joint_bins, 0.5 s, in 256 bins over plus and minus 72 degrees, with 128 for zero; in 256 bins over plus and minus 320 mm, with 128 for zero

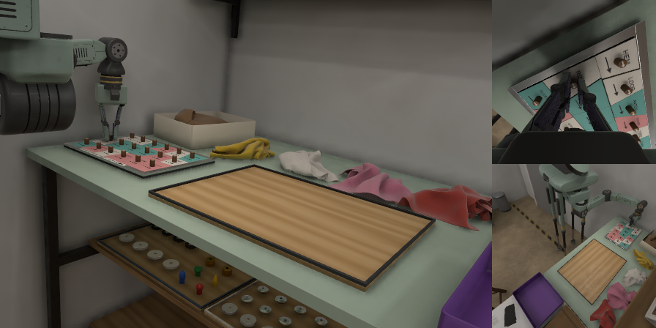R joints -102 94 83 89 86 97 114, 524 471 38, 0 0 -100, 98 -20 0, 11. Torso joints 542. Base. Camera 97 -746 319, 60 76 -26, 80 -59 9

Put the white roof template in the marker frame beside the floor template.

128 128 128 128 128 128 128 67 128 128 128 128
